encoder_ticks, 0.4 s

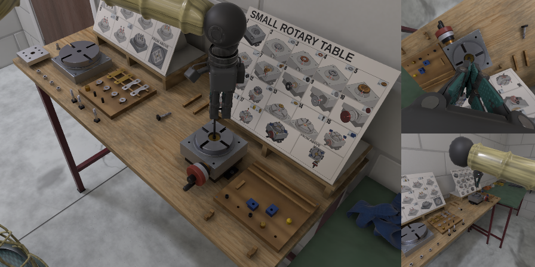R joints 105 -18 -80 95 -104 84 153, 720 -548 1049, 0 0 -100, 74 68 0, 4. Torso joints 653. Base. Camera 181 -946 1650, 53 45 -71, 65 -76 0
3243,1845,1140,3126,866,3000,3785,4,653,0,0,2048

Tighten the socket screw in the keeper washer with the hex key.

3249,1845,1148,3123,860,2995,3690,0,653,0,0,2048
